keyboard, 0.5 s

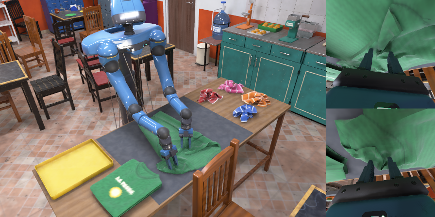R 23 1143 1067, 25 93 -29, 76 0 65, 40. L 114 1144 1239, -2 93 -37, 100 0 -6, 42. Base. Camera 1981, -2 56 83, 100 3 0

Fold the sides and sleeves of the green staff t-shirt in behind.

R> d1 f13 s1 L> f13 s1
